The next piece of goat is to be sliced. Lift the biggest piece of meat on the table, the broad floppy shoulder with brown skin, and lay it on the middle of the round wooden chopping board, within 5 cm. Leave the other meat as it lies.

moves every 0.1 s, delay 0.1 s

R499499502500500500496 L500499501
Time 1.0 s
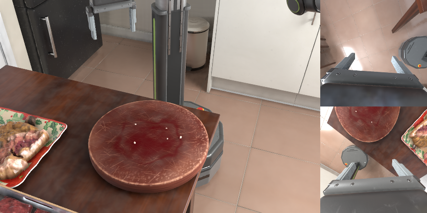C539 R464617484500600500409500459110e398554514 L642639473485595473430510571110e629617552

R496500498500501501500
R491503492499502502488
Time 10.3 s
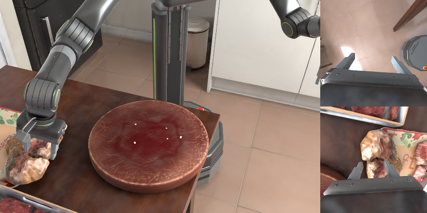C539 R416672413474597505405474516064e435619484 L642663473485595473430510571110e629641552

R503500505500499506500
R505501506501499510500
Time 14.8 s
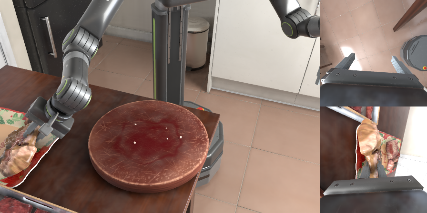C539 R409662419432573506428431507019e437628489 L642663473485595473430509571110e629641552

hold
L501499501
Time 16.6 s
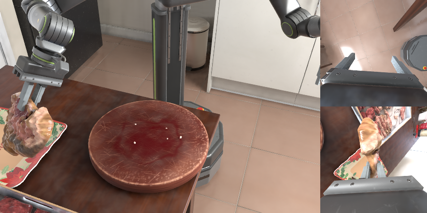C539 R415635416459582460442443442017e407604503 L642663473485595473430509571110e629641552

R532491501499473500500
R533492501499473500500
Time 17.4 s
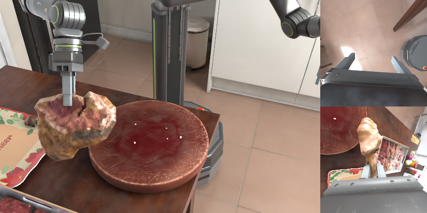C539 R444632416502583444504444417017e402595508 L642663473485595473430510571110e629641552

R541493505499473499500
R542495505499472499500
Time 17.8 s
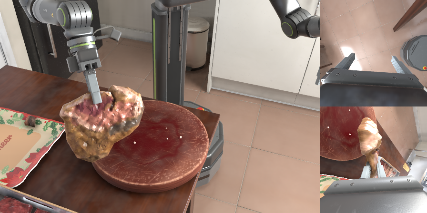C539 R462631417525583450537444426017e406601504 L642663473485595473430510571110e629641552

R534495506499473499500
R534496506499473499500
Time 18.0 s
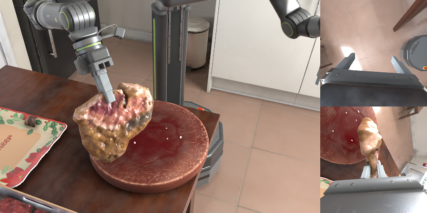C539 R469631418535583456551444435017e409605501 L642663473485595473430510571110e629641552

R535496507498473498500
R537496507498473498500
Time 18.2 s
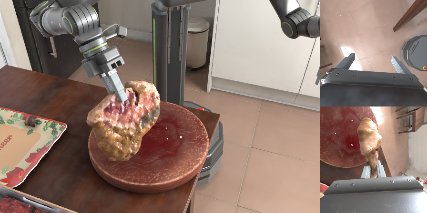C539 R477631419543583464564444447017e414610497 L642663473485595473430510571110e629641552

R537496507499473498500
R536496508500473498500
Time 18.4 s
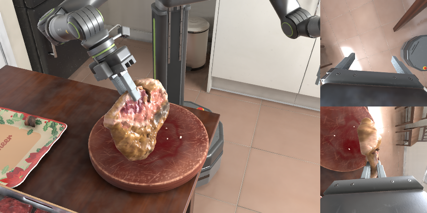C539 R485631420550582473573443462017e420614493 L642663473485595473430510571110e629641552

R534497508499475499500
R531497507499478499500
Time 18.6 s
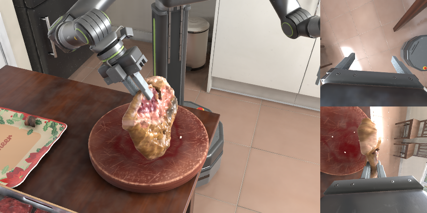C539 R493631421555582485579443477017e428618488 L642663473485595473430510571110e629641552

R523496505500483499500
R515496504500489499500
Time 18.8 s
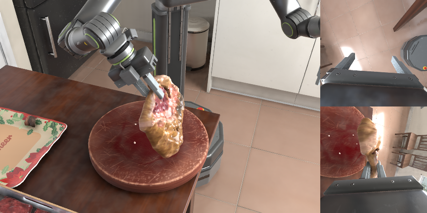C539 R499631422557582493581443490017e436621484 L642663473485595473430510571110e629641552

R507496504500495499500
hold
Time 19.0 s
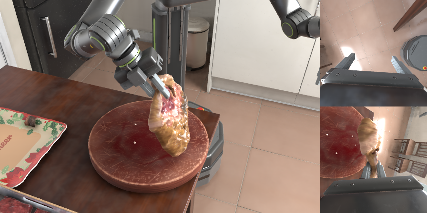C539 R502631422557582497582443495017e441621482 L642663473485595473430509571110e629641552

hold
hold
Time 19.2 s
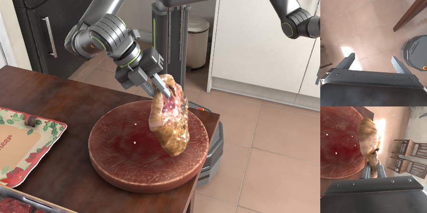C539 R502631423557582497582443496017e441621482 L642663473485595473430510571110e629641552

hold
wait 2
R499504503500499498500
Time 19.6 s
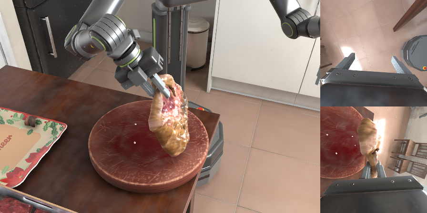C539 R502631423557582497582443495016e441621482 L642663473485595473430509571110e629641552

R498513505500498498500
R497519506500498499500
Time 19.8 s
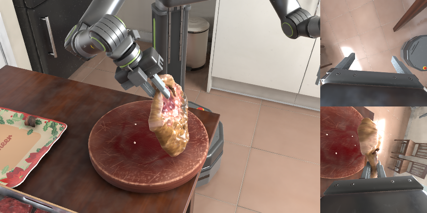C539 R502632423557582498582443496017e441622482 L642663473485595473430509571110e629641552

R495521507500498499500
R490521506
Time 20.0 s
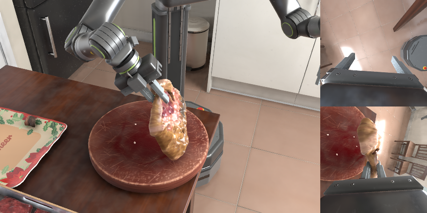C539 R501637424557582499582443497016e440624484 L642663473485595473430509571110e629641552

R484520505
R478518503
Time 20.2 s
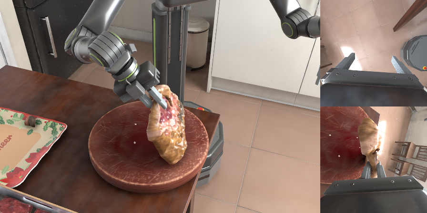C539 R499643425558582500582442498017e439627487 L642663473485595473430509571110e629641552

R476518502
R475520501500500500500
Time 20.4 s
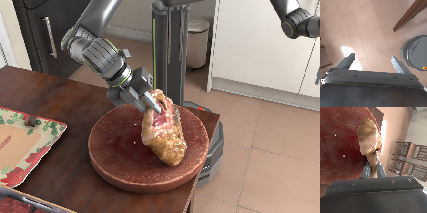C539 R494647425558581499581442498017e435627489 L642663473485595473430510571110e629641552

R477520502
R480516502
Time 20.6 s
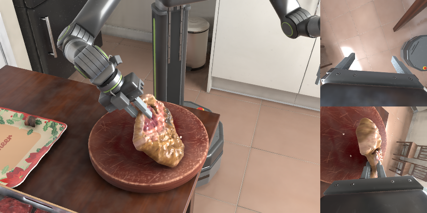C539 R489652425558581500581442498017e432627492 L642663473485595473430510571110e629641552

R484513502
R487512502
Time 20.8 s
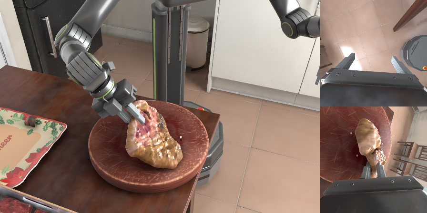C539 R484656425558581500581442498017e429627494 L642663473485595473430509571110e629641552

R489511502
R492509502
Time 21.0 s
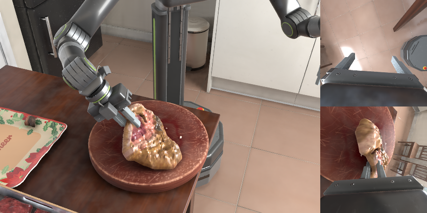C539 R481660425558581500581442499017e428628495 L642663473485595473430509571110e629641552

R495507501500500501500
R496506501 L500499502
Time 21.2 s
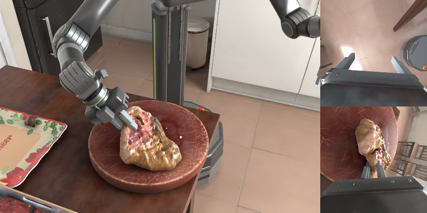C539 R479662425558581500581442499017e428628496 L642663473485595473430509571110e629641552

R497505502
R498504502
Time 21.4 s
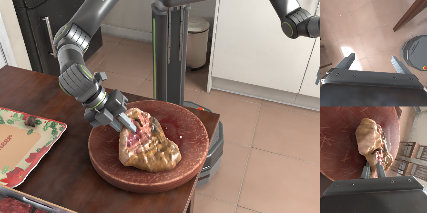C539 R478664425558581500581442499017e428629496 L642663473485595473430510571110e629641552

R499503502
R499503502
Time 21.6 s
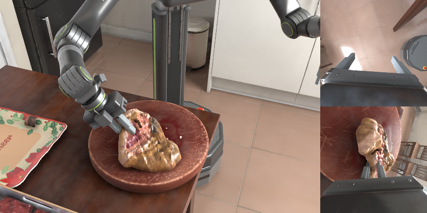C539 R478666425558581500581442499017e428629497 L642663473485595473430510571110e629641552

R499503502
R499501502
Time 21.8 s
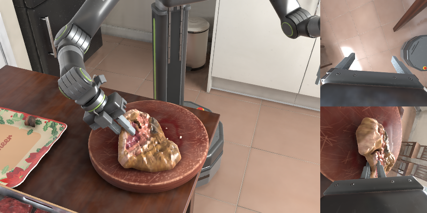C539 R478667425558581500581442499017e428630497 L642663473485595473430510571110e629641552

hold
hold
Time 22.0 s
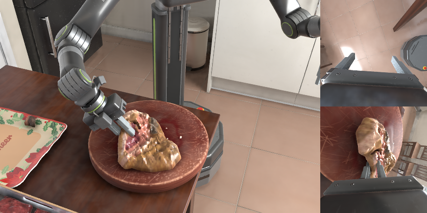C539 R477667425558581500581442499017e428630497 L642663473485595473430510571110e629641552

R501501502500500501515
R501501502500500501508
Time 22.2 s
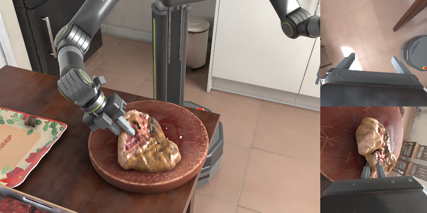C539 R477667425558581500581442499017e428630497 L642663473485595473430509571110e629641552

R500501501
R500500501500500501512
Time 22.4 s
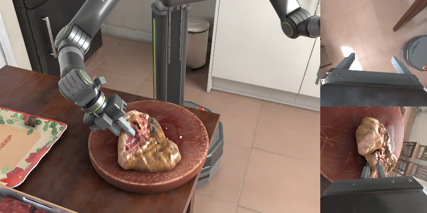C539 R477668425558582500582442499022e429630497 L642663473485595473430510571110e629641552

R501500501
R501499502500500500507
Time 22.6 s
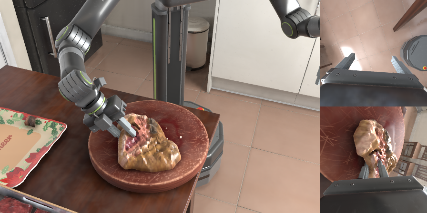C539 R477669425557582500582443499026e429630497 L642663473485595473430509571110e629641552

R501499502
R500499502500500500505
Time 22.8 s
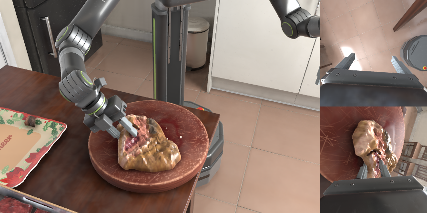C539 R478669425558582500582442499033e429631497 L642663473485595473430509571110e629641552

R500500501
R500500501500500500504
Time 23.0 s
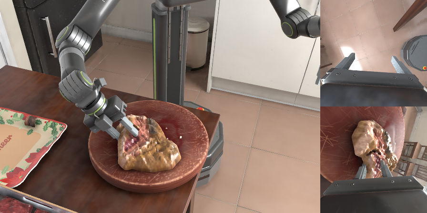C539 R477669425558582500582442499038e429631497 L642663473485595473430510571110e629641552

R496499502
R492497502500500500506
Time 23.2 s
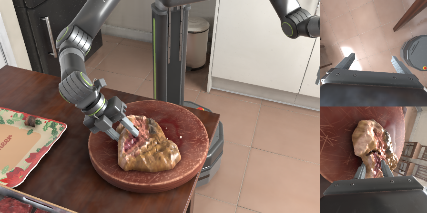C539 R477670425558582500582442499043e429631497 L642663473485595473430510571110e629641552

R489494502
R487491502500500500508
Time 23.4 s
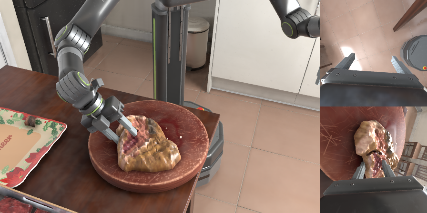C539 R475669425558582500582442499049e428630497 L642663473485595473430510571110e629641552

R487484502
R489476501
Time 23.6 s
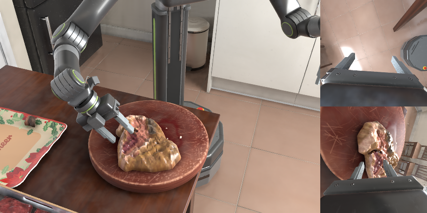C539 R472667426558582500582442499057e426628498 L642663473485595473430510571110e629641552

R493467501
R497460501
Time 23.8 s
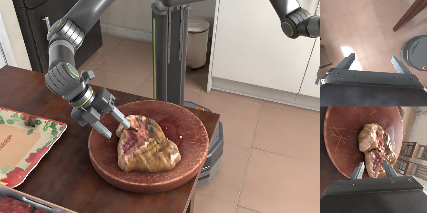C539 R470661425558582500582442499057e424625497 L642663473485595473430510571110e629641552

R499458502
R499461502
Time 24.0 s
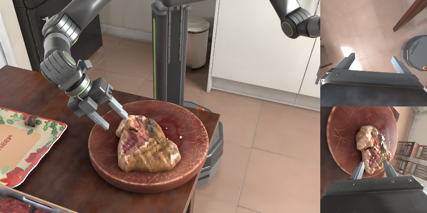C539 R469652425558582500582442499057e421621497 L642663473485595473430509571110e629641552

R500470501
R500479501
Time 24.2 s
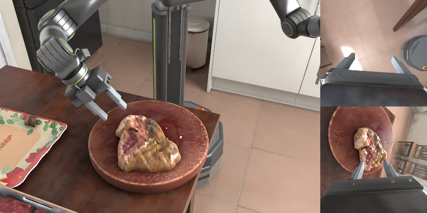C539 R469644426558582500582442499057e419616495 L642663473485595473430509571110e629641552

R500489502
R501496502
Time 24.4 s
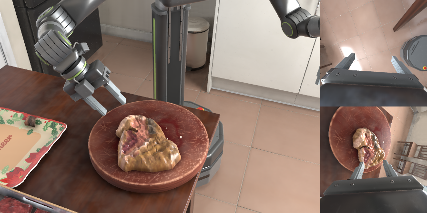C539 R469641425558582500582442499057e419614495 L642663473485595473430509571110e629641552

hold
hold
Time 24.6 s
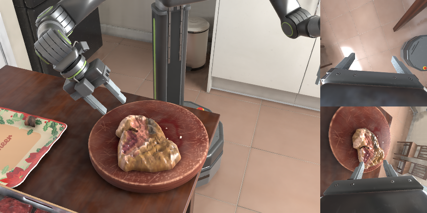C539 R469641426558582500582442499057e418613495 L642663473485595473430510571110e629641552

hold
hold
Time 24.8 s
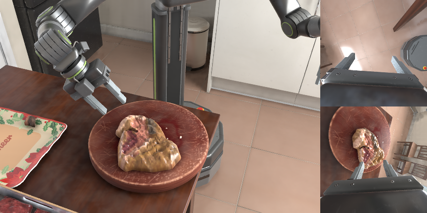C539 R469641425558582500582442499057e418613495 L642663473485595473430510571110e629641552

hold
hold
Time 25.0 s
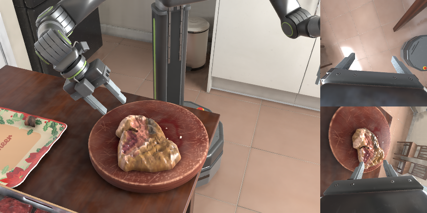C539 R469641425558582500582442499057e418613495 L642663473485595473430510571110e629641552

hold
hold
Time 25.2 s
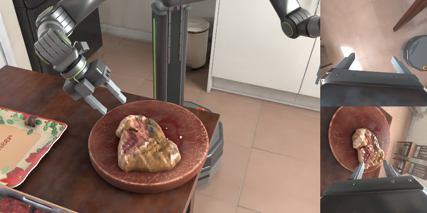C539 R469641425558582500582442499057e418613495 L642663473485595473430510571110e629641552

done
